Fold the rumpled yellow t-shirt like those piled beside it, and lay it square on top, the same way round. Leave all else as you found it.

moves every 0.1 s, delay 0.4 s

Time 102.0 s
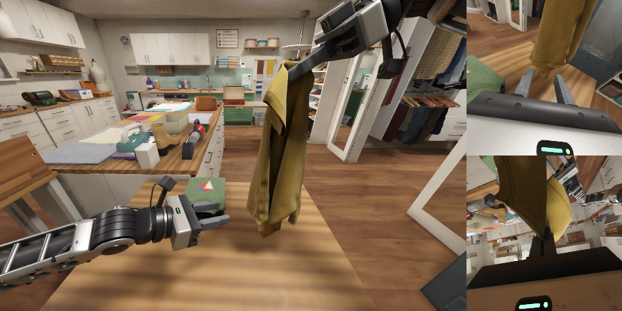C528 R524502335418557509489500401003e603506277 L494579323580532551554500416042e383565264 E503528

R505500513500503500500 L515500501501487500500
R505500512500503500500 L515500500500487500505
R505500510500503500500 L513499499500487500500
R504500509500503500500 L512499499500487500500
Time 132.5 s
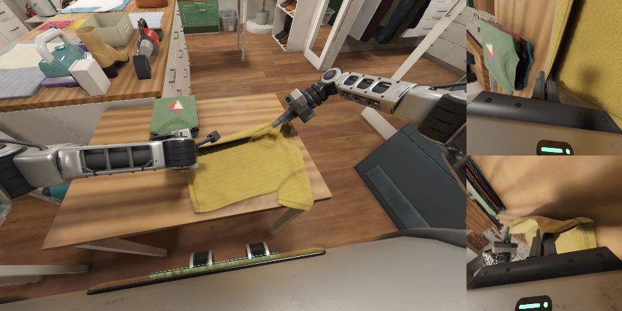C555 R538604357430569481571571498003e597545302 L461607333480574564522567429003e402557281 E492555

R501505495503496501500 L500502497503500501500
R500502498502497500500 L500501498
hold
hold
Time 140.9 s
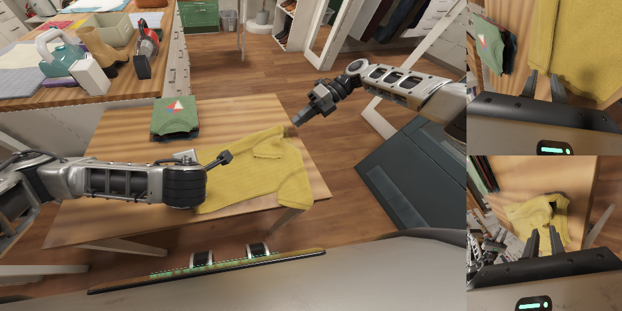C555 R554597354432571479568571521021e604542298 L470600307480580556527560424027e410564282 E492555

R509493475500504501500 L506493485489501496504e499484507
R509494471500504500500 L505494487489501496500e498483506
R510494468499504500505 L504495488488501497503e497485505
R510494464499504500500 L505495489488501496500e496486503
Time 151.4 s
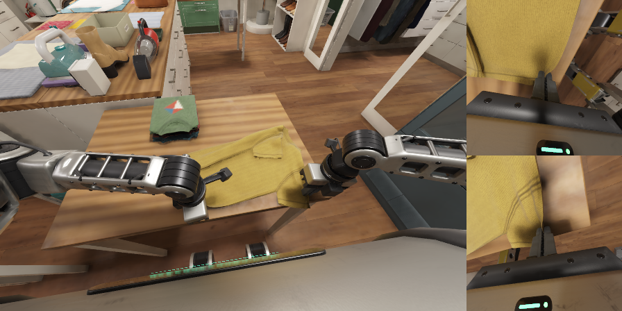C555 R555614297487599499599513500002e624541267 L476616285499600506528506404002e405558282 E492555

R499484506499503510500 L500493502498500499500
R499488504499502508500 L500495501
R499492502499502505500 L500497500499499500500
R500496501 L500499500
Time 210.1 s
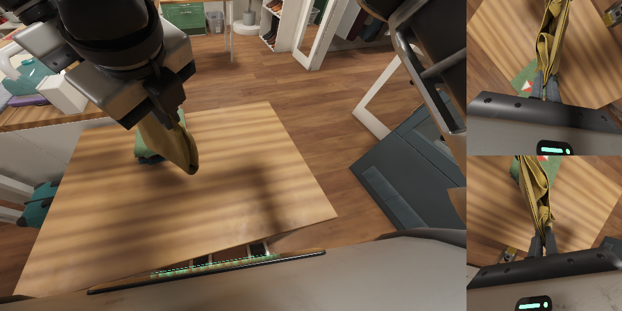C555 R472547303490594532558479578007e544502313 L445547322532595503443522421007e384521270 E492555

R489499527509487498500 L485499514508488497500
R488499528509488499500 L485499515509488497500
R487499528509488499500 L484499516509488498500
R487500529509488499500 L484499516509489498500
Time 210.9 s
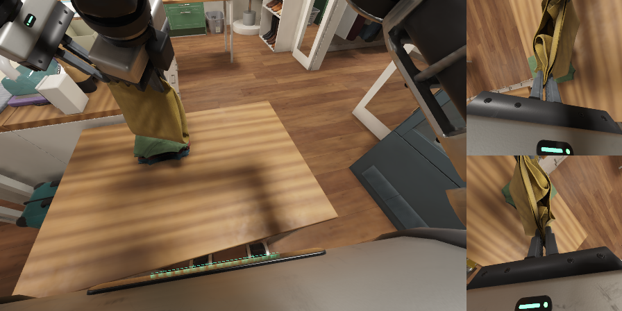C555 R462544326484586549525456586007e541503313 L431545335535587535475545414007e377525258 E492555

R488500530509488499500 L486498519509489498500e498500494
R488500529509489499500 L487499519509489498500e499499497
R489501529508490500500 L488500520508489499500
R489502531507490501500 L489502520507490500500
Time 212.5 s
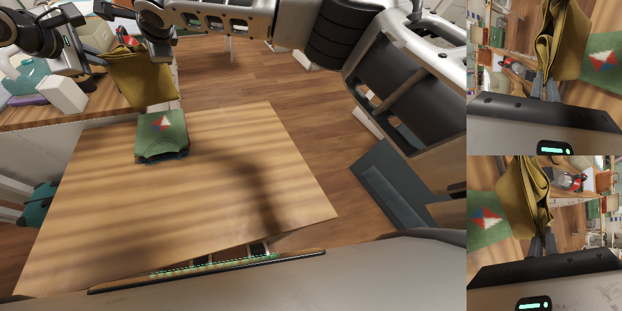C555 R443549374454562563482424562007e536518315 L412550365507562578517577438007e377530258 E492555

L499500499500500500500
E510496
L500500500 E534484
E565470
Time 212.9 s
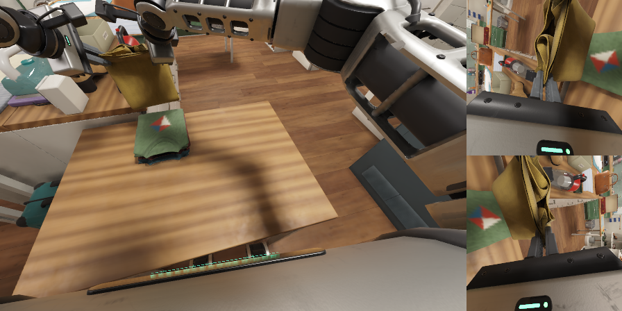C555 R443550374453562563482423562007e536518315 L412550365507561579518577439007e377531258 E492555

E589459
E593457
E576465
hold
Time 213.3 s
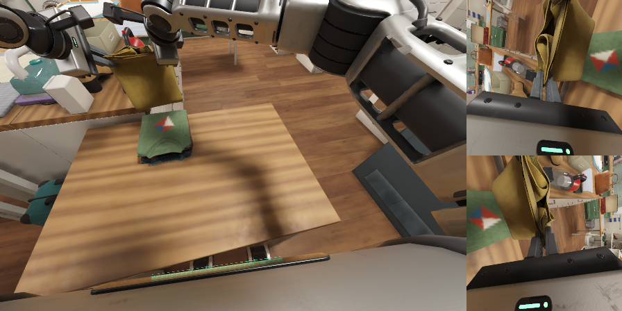C554 R449550376456562565485423563007e540518313 L418551369510562578515577438007e378531263 E495554

hold
hold
hold
hold
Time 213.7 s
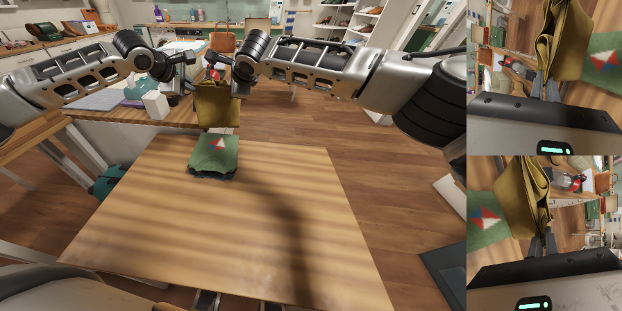C544 R504553383483562577509423564007e566522291 L472554387538562569491577437007e398534303 E516544

hold
hold
R500501502 L500501503
R501504504 L501502506500501500500
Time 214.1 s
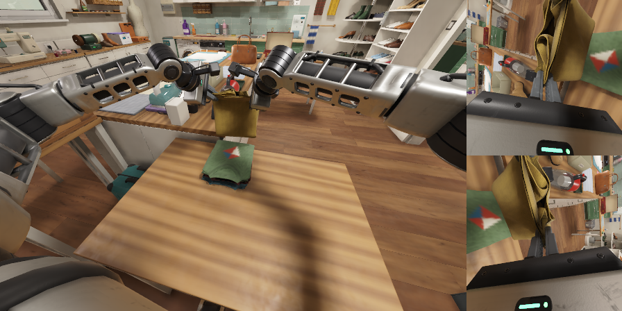C542 R515554382488562578513423563007e571522286 L484555388543562566487577437007e403535310 E520542

R502507507500501500500 L502505509
R502509508500502500500 L503507510500501500500
R502512507500502499500 L503509510500502500500
R502515506501502499500 L502511508501502499500
R502517503501502500500e498506501 L501514504501502499500
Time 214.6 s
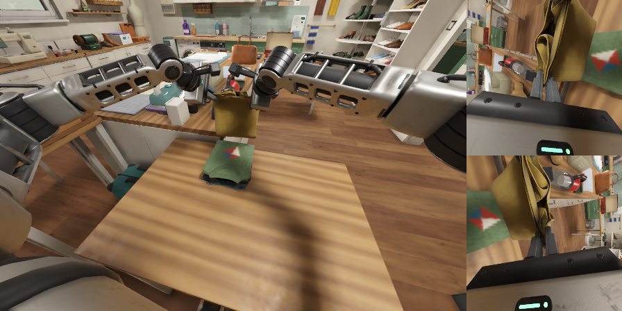C542 R515555383488562578514423563007e570523286 L484555389543562566486577437007e404535311 E520542

R501517501e500505500 L500516501
R500517498 L499516499
R499516497 L499515498
R499512494 L498512494500499500500
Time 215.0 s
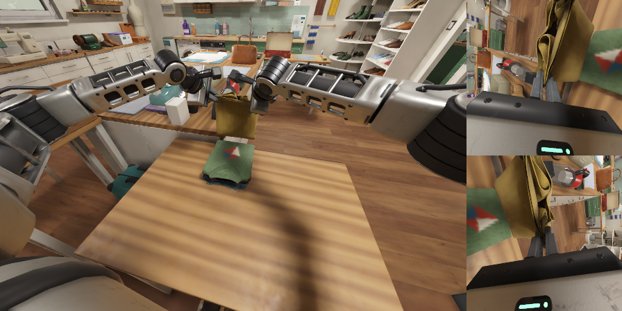C542 R516560386491562578515423562007e567526287 L485559394545562565485577438007e406536312 E520542

R498508490500499500500 L497509489
R496506486 L496507484500499500500
R495505485500499499500 L497506483500499500500
R496506485500499499500 L496507484500498500500
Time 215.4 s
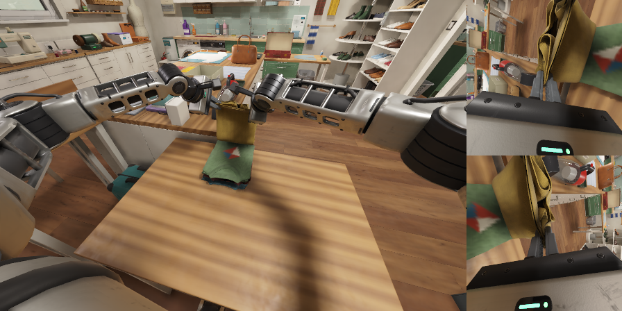C542 R516567385491562578516423562007e567529287 L485566393546561564484577438007e405539311 E520542

R497508486500498500500 L496509485
R498510487 L496510485
R497510488500499500500 L497510486500499499500
R497509488500499499500 L496510487
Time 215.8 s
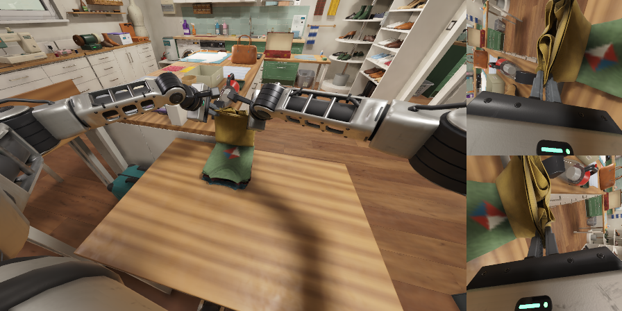C542 R515570380491562578515423562007e571530287 L484570387544562565484577438007e402540308 E520542

R497510488500499499500 L496510487500499500500
R497510488500499500500e505503498 L496511487500499500500
R497510488500498500500e505502498 L497512487500499500500e494500494
R498510489e505503498 L497512488501498500500e495499495
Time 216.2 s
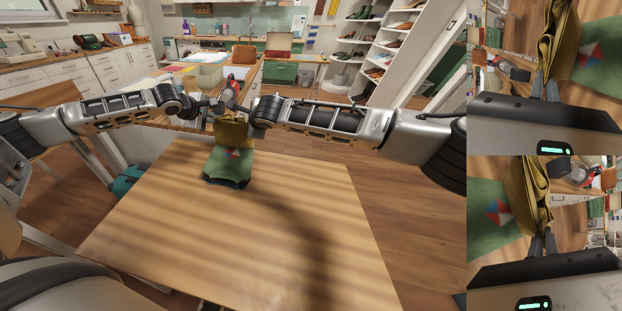C542 R513574374489562578514423563007e575531286 L482574381544562566486577437007e398541305 E520542

R498511489501499500500e505506498 L497511488
R497512489e504506498 L497512488
R497512489501499499500 L498512489
R497511489 L498512488501499499500
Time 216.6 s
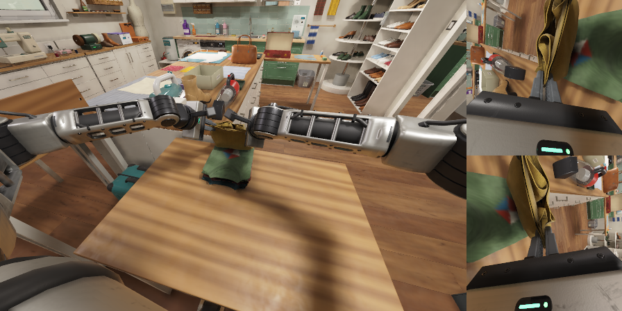C542 R512578369488562578513423563007e577533285 L480579375543562566487577437007e395541302 E520542

R497512489501499499500 L497513488
R497511489 L496512489501498500500
R498511489501499500500 L497513488
R497511489 L497513489
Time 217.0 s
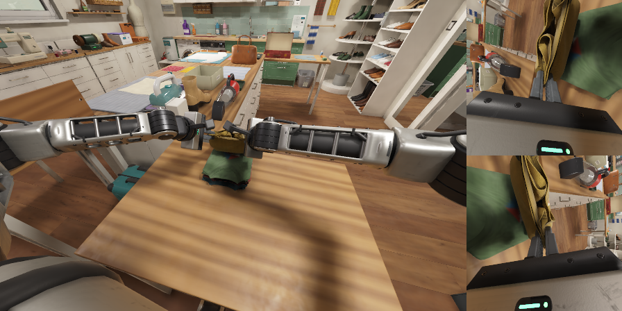C542 R511584364487561578512423562007e579536284 L479584370542561567487577438007e393542300 E520542

R497511489501499500500 L497512489501499499500
R497511489 L497512489
R497512489501499499500 L498512488501499500500
R497513489 L498512488
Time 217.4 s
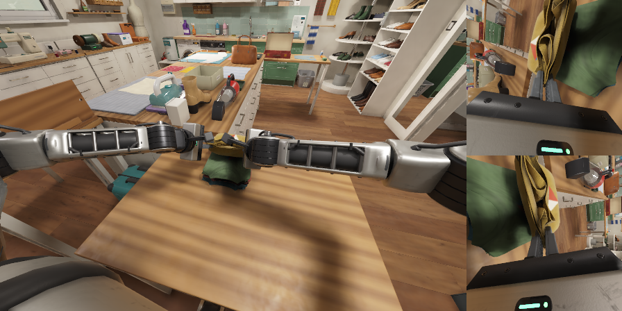C542 R510588360486560579511422562007e580539283 L478589365541560569489578439007e391544297 E520542

R497512489501499500500 L497512488501499500500
R498511490501499500500 L497511490
R499510492 L498509491501500499500
R498507494 L499507493
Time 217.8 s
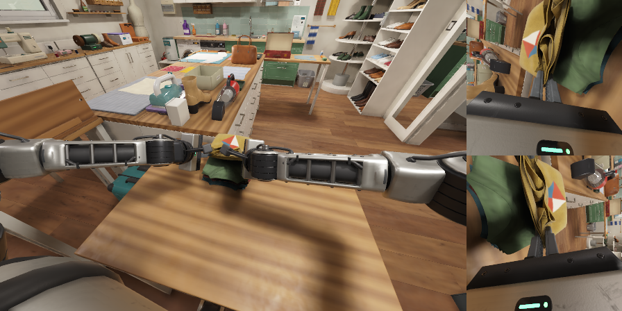C542 R509594354486559579510421561007e580543283 L477595360540559570490579439007e390545295 E520542

R498504495 L499504495
R499502498501499500500 L499502498500499500500
hold
hold
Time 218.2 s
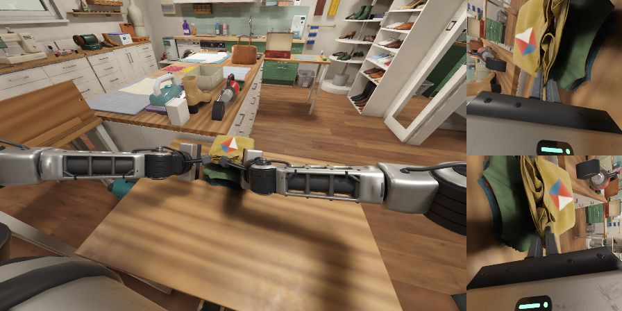C542 R508599350485558580510420560007e581547282 L476600355540558571490580440007e389547293 E520542

hold
hold
hold
hold
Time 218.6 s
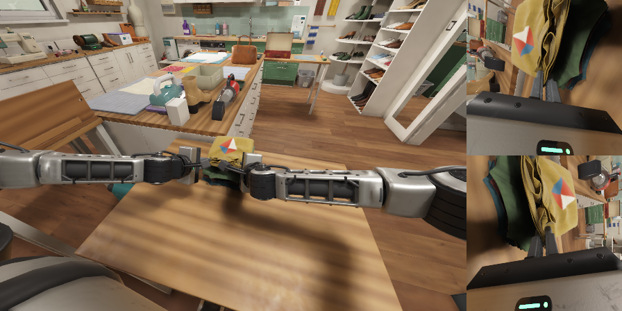C542 R507600349484558580510420559007e581548281 L476601354540558571491580440007e389547293 E520542

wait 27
R500500499501500499500 L500500499502500500500
R501501499503500499500 L499501499503500499500
R501502498504500499500 L499502499504500499500
R501503497505500499500 L498503498505501499500
R501504496507500499500e500506499 L498503497507501498500
R501503496508499499500e501507498 L498503497508501498500
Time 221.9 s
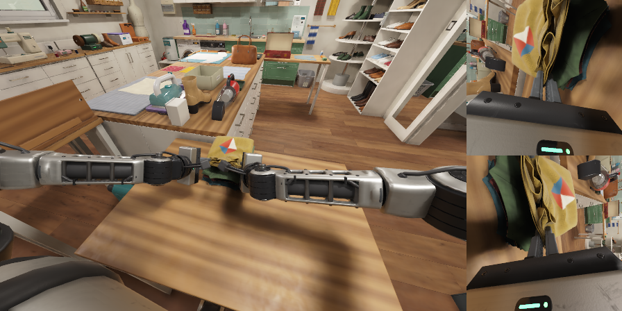C542 R507600349485557581509419559007e581548281 L476601354540557572491581442007e389547293 E520542

R500502497507499499500 L498502497507500499500
R500503497506500499500 L498503497505500499500
R500502498505500499500 L498503498504500499500
R501502499504500499500 L499503498503500499500
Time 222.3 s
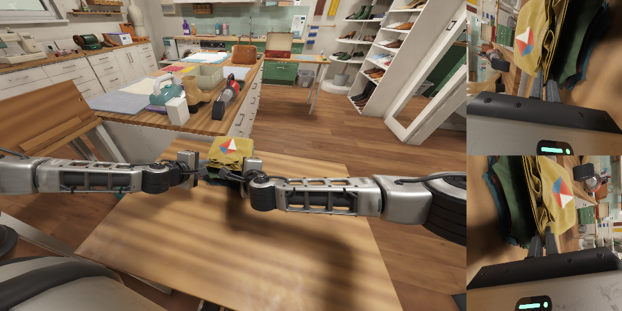C542 R508601347485550585508415551007e581550281 L475602353542549576492586449007e388548291 E520542

L499503498501500500500
R501501499
hold
hold
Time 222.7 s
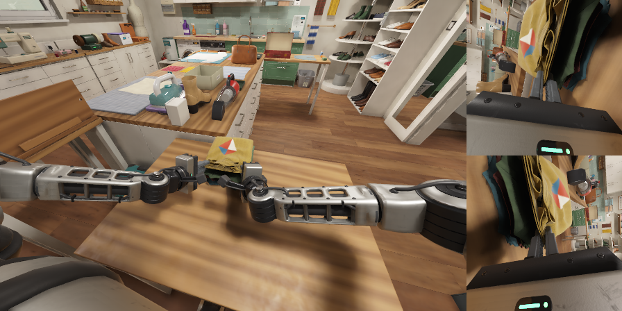C542 R508602346485543589507410544007e581554280 L475602352543542580493590457007e388550290 E520542

hold
R501499500 L499500500
R501498500500500500504 L499500500499500500504
R500498499
R500498499500500500506 L499500499500500500506
R500498500
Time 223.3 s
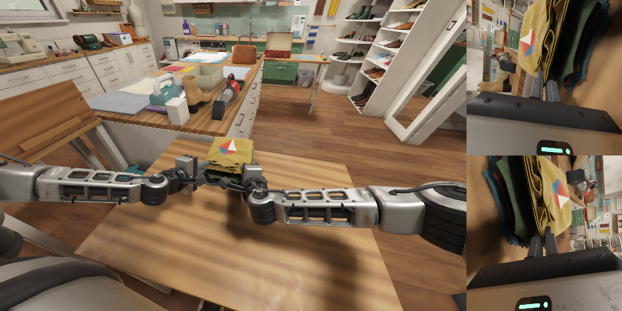C542 R508602346485542590507410543007e581555279 L475603352543541580493590457007e388550290 E520542

R500499500500500500506 L499501498499500501506
R500498499
L499502499
L499501499
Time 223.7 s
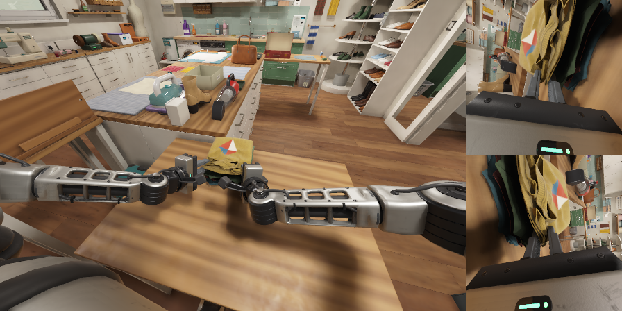C542 R508602346485542590507410543016e582554279 L475602352544541580493590458017e387550290 E520542

hold
hold
R499500498 L498502497499500500500
R499500494 L496502494
R500500489499499501500 L495502490498500500500
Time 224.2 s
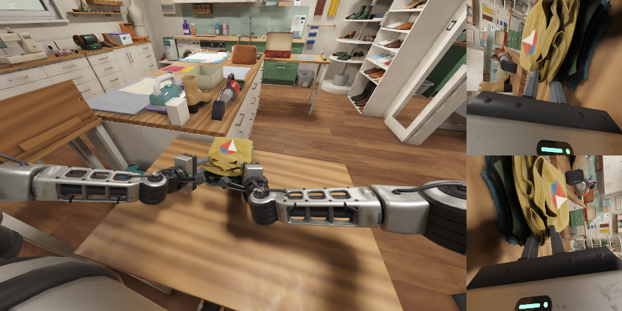C542 R508601346485542590507410543022e582554279 L475601352544541580493590458022e387549290 E520542

R502500487 L493501487498501500500
R504499485498499501500 L491501485497501500500
R504497484497499501500 L490500483497501500500
R506496482496499501500e511492497 L489498483495502500500
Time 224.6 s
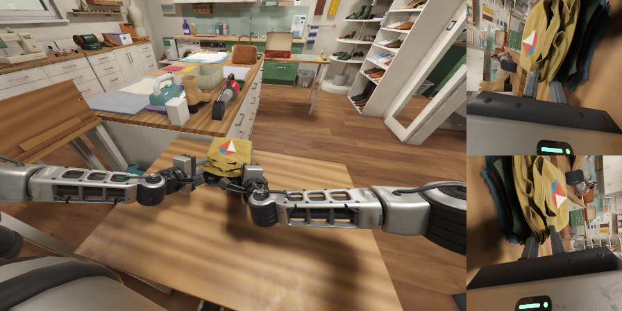C542 R508601344485542590507410543022e582554279 L474601350544541580493590458022e387549289 E520542

R507496481495498502500 L488496484494502500500
R508495484494498502500 L488494488493502500500
R508492489494499502500 L488494492493502501500
R509492492493499502500 L488493496493501501500
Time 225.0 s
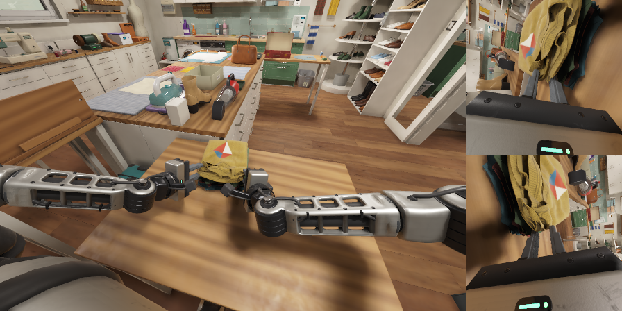C542 R509600337483545588508412547022e586554277 L470601343545544578493589454022e384545285 E520542

R510492495492499502500 L490492499492501501500
R510491497492500502500 L491491501492502501500
R510490498493500502500 L491490502492501501500
R509489497493500502500 L490488502492501501500
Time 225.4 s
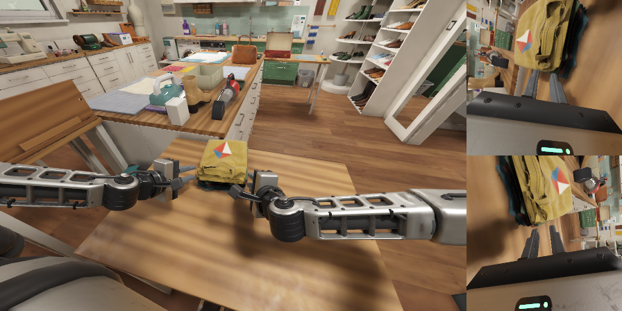C542 R513597331479552583510417554022e592549275 L465598339547552571491583445023e380535280 E520542

R509488497492501502500 L491487502492501501500
R510487497492500502500 L490487502492501501500
R510486497492500502500 L490487502492501501500
R510485497492500502500 L491485502492501501500e500484493
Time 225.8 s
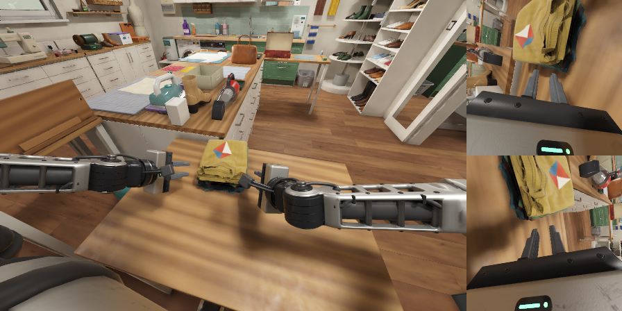C542 R518593329477560576512424564022e598543273 L461594339547561564489576436023e378528275 E520542

R509485497492500502500 L490485502492501501500
R509484497492500501500 L490483502492501501500
R509483497492500501500e506478493 L491482502492501501500e503490497
R509483499493501502500e505480493 L493482503493501501500e501491496
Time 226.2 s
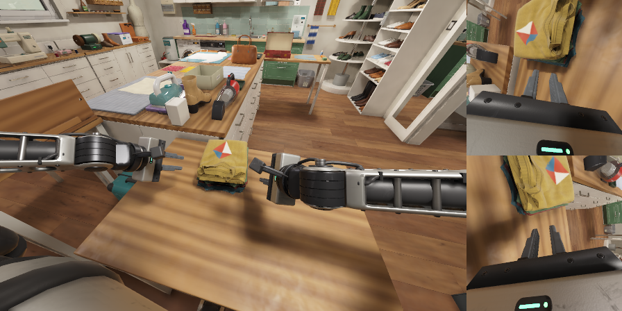C542 R522587328476568569514432572022e602535270 L456588340547569555486568428023e378521271 E520542

R507485500494500502500 L494484503494501501500
R505489499496500501500 L495490502495501501500
R504492499497500501500 L497492502496501500500
R502496499
